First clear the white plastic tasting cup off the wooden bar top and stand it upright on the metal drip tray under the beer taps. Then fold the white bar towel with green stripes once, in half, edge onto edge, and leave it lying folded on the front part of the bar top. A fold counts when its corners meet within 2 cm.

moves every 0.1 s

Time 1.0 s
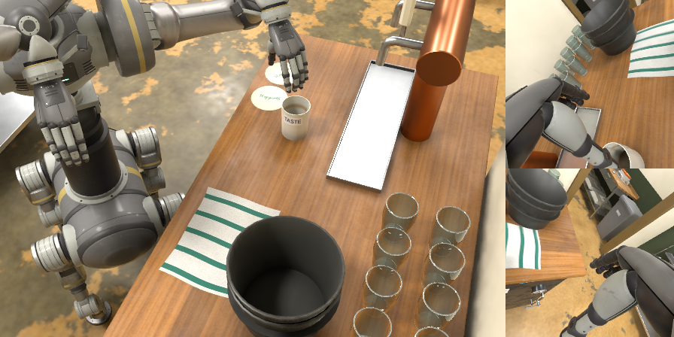C549 R421672418500600500540500408081t513490603i518589604m503590605r489590602l476588586e341632402 L516690483500600500460500592081t513510603i518411604m503411605r489410602l476412586e497700560

hold
L502504502500498500500
L506511505500494500500
L510519508500490500500
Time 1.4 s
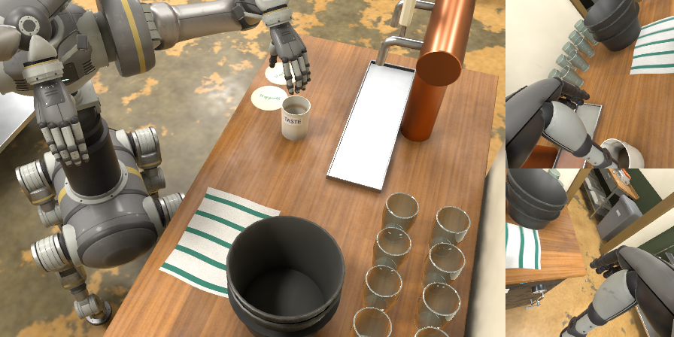C549 R421672418500600500540500408081t513490603i518589604m503590605r489590602l476588586e341632402 L517693484500600500454500589081t513510603i518411604m503411605r489410602l476412586e495701561

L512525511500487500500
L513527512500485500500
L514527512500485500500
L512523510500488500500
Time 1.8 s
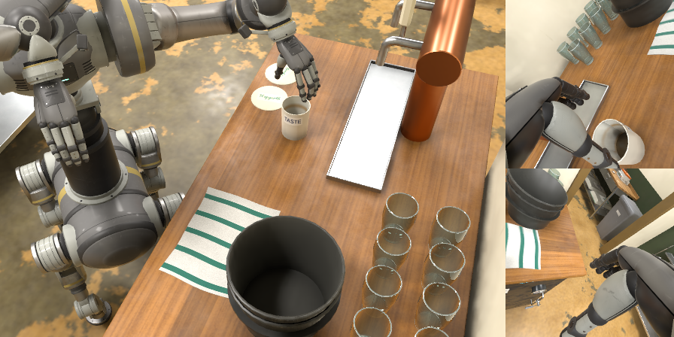C549 R421672418500600500540500408081t513490603i518589604m503590605r489590602l476588586e341632402 L523705489499600500436500577081t513510603i518411604m503411605r489410602l476412586e488708566

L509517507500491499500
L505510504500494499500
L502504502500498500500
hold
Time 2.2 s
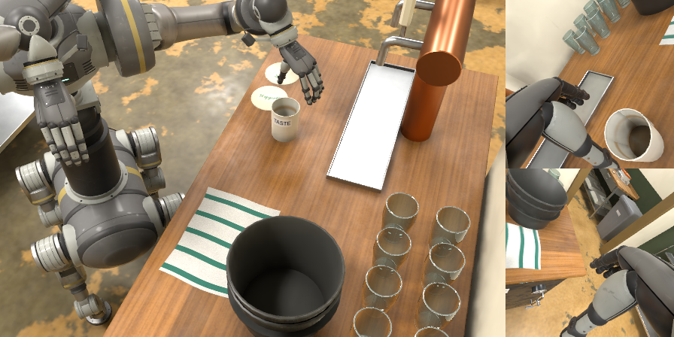C549 R421672418500600500540500408081t513490603i518589604m503590605r489590602l476588586e341632402 L525709491500600500431500573081t513510603i518411604m503411605r489410602l476412586e485710568

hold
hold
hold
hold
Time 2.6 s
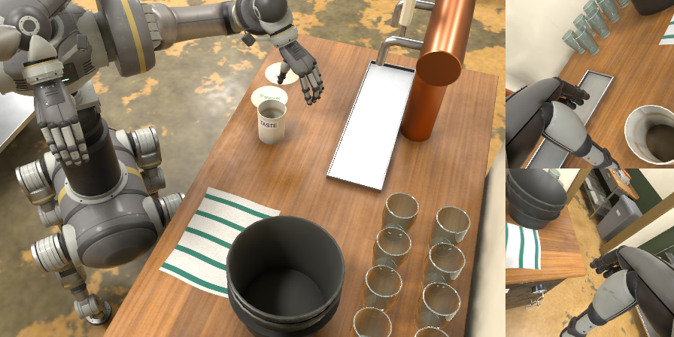C549 R421672418500600500540500408081t513490603i518589604m503590605r489590602l476588586e341632402 L525709491500600500431500573081t513510603i518411604m503411605r489410602l476412586e485710568

L494500499500504500500
L488501498500508500500
L484502497500511500500
L482503497500512500500
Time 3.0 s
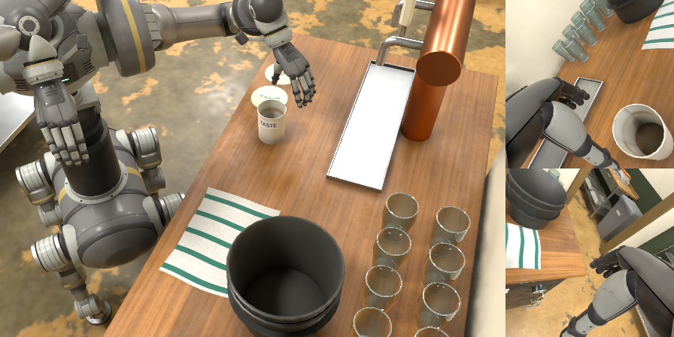C549 R421672418500600500540500408081t513490603i518589604m503590605r489590602l476588586e341632402 L520709490500600500441500581081t513510603i518411604m503411605r489410602l476412586e484711568

L481503497500513500500
L481503497500513500500e494502505
L483508497500512500500e492503506
L486514498500510500500e490507504
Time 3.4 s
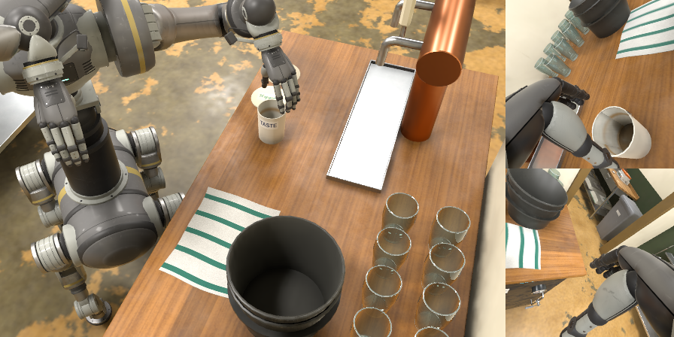C549 R421672418500600500540500408081t513490603i518589604m503590605r489590602l476588586e341632402 L512712489500600500457500590081t513510603i518411604m503411605r489410602l476412586e481713570

L492520499
L497523500t500499501i500502501m500502500r500502500l500501501
L499523500t500497501m500501500r500503500
L500519500t500490503i500506502m500504501r500502500
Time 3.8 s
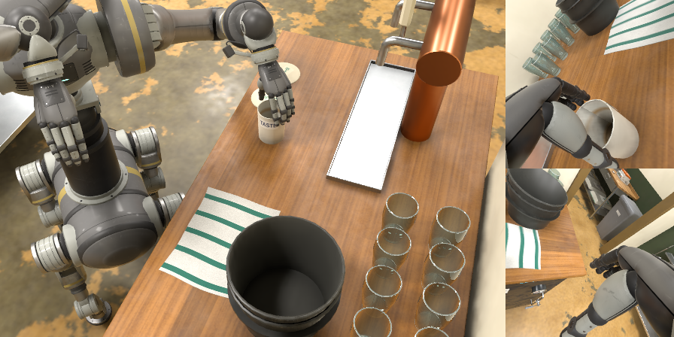C549 R421672418500600500540500408081t513490603i518589604m503590605r489590602l476588586e341632402 L510722488500600500460500592081t513508604i518413605m503412605r490412602l476413586e475717571

L501511500500501500500t500499500i500501500m500501500
hold
L500500500t500504499
Li500497499
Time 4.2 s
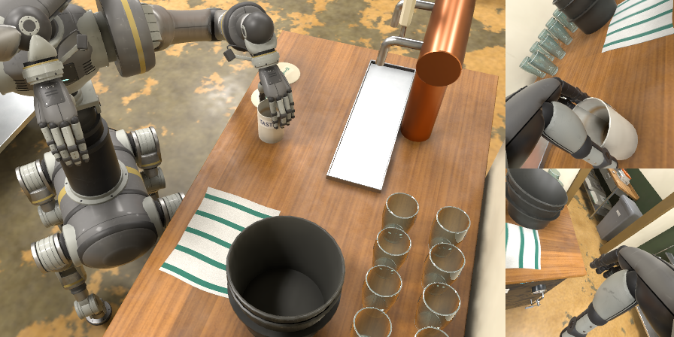C549 R421672418500600500540500408081t513490603i518589604m503590605r489590602l476588586e341632402 L510724488500600500460500592081t513508604i518417606m503413605r490413602l476413586e473718572

Lt500496500i500498499m500502500r500502500
Lt500493500i500501499m500505500r500505500l500502501
Lt500494500i500501499m500505500r500505500
Lt500494500i500496499m500505500r500505500
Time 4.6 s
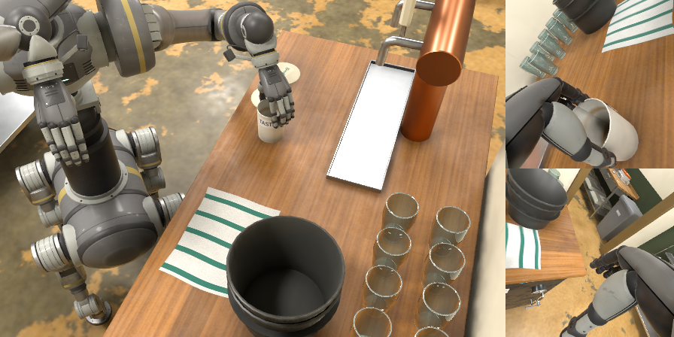C549 R421672418500600500540500408081t513490603i518589604m503590605r489590602l476588586e341632402 L510724488500600500460500592072t513502604i517419607m503418605r490418602l477415587e473718572

Lt500499500i500493498m500505500r500505500
Lm500505500r500505500
Lt500502500m500505500r500505500l500497498
Lm500505500r500505500
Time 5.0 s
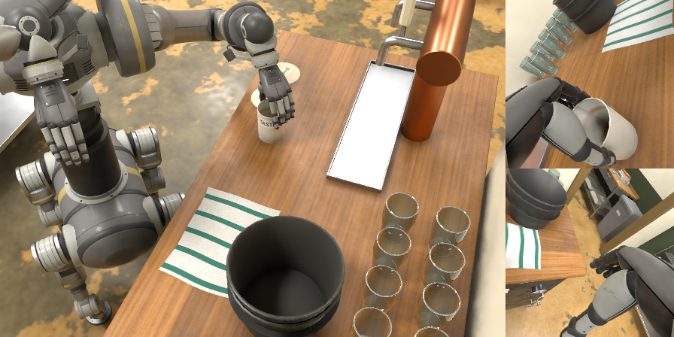C549 R421672418500600500540500408081t513490603i518589604m503590605r489590602l476588586e341632402 L510724488500600500460500592071t513502604i517414605m503423605r490424602l477414586e473718572

Li500499500m500505500r500505500
Lt500498501m499500500r500501500
Lt500492501i500502501m500500499r500497500
Lt500487501i500505501m500501500
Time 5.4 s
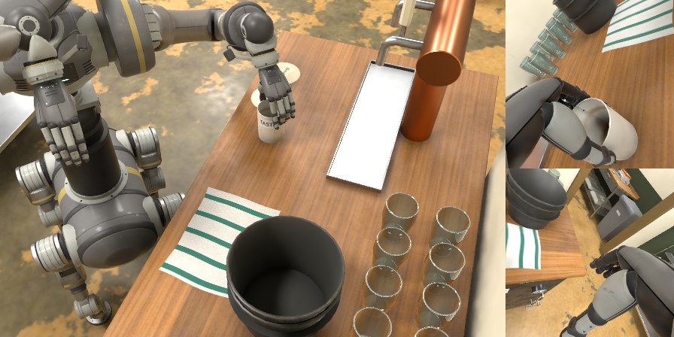C549 R421672418500600500540500408081t513490603i518589604m503590605r489590602l476588586e341632402 L510724488500600500460500592069t513500605i517414605m503423605r490425602l477412585e473718572

L500499500t500486501i500506502m501504500
L500492500t500489500m500507500l500500501
L500484500
L500482500t500491500m500508499
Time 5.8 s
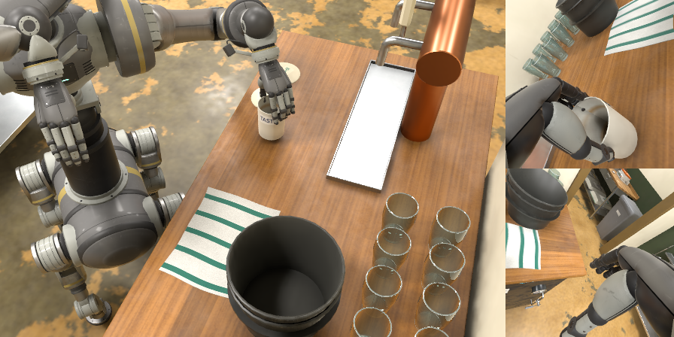C549 R421672418500600500540500408081t513490603i518589604m503590605r489590602l476588586e341632402 L510719488500600500460500592065t513497605i517417606m503423605r490424602l477413586e475717571

L500484500l500501501
L500490500t499491500l500501501
hold
hold
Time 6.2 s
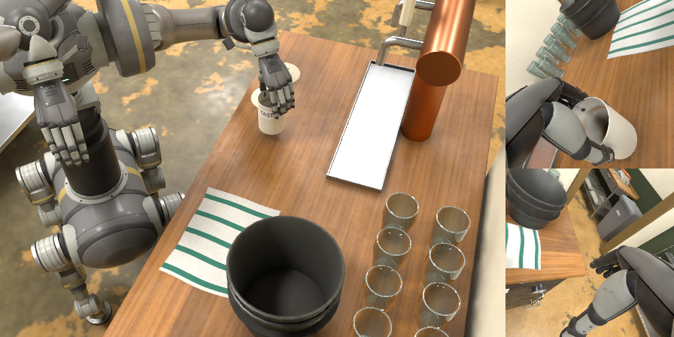C549 R421672418500600500540500408081t513490603i518589604m503590605r489590602l476588586e341632402 L510716488500600500460500592065t513498605i517418606m503423605r490424602l477415587e478715570

hold
L513500498500496500500m501507500l499501501
L528500496500491500500
L538500495500488500500t499489501m500508500r500501500
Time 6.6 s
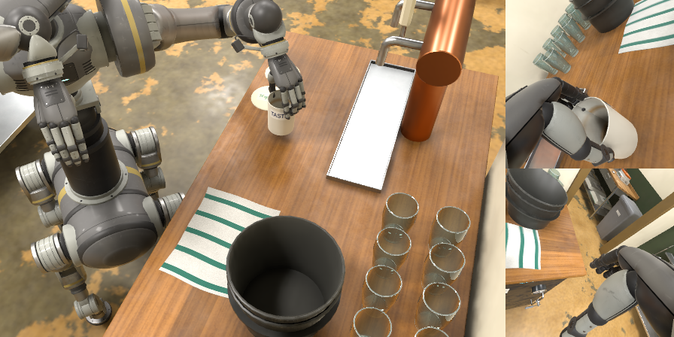C549 R421672418500600500540500408081t513490603i518589604m503590605r489590602l476588586e341632402 L518716487500600500452500588065t513498605i517418606m504423605r490424602l476416588e481714569

L544499495500486500500
L546499494500486500500
L546499494500486500500
L546499494500486499500
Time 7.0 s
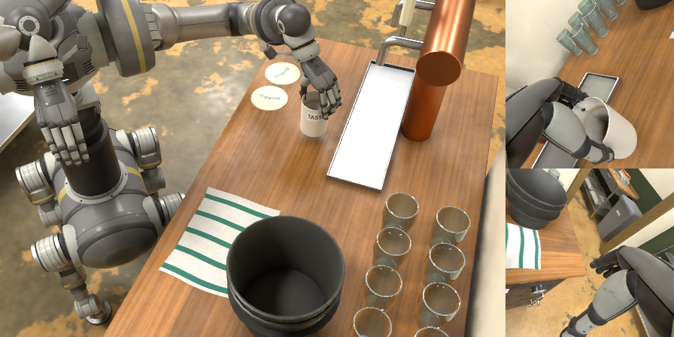C549 R421672418500600500540500408081t513490603i518589604m503590605r489590602l476588586e341632402 L539715485499600500435500576065t513498605i517417606m503423605r490424602l476417588e489708564

L546499494500485499500
L547499494500485499500e519480487
L547500495500486499500
L545501495500486500500
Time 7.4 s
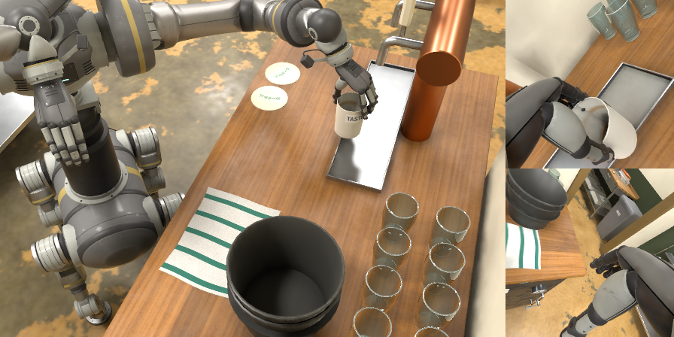C549 R421672418500600500540500408081t513490603i518589604m503590605r489590602l476588586e341632402 L560715483500600500419500559065t513498605i517417606m503423605r490424602l476417588e498700558

L542502494500487500500
L529510496500491499500
L514517498500495499500
L505516500
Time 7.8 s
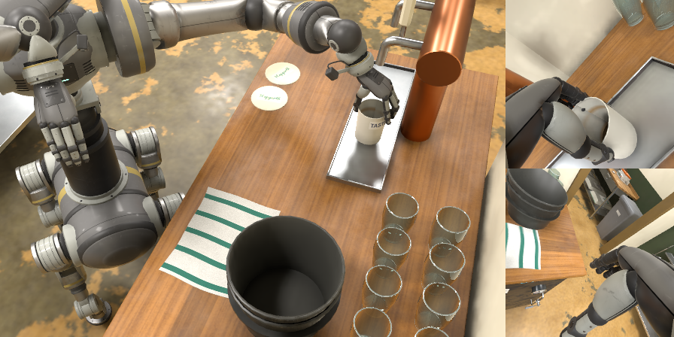C549 R421672418500600500540500408081t513490603i518589604m503590605r489590602l476588586e341632401 L571720482500600500413500549065t512498605i517417606m503423605r490424602l476417588e503696553

L501511500t500492500m501506500
L500507500t500497500i500501500m500502500
Lt500501500i500499500m499500500
Lm500499500r500499500l500499500
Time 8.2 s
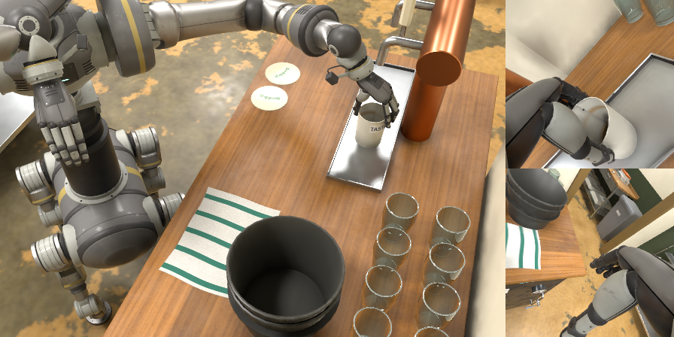C549 R421672418500600500540500408081t513490603i518589604m503590605r489590602l476588586e341632402 L571723482500600500413500549068t513499605i518417606m503422605r490424602l476416588e502696554

Lt500501500m500499500r500498500
Li500499500m500499500l500499499
Lt500503501m500497500r500496500l500497498
Lt500507500i500498500m500493500r500493500l500496498
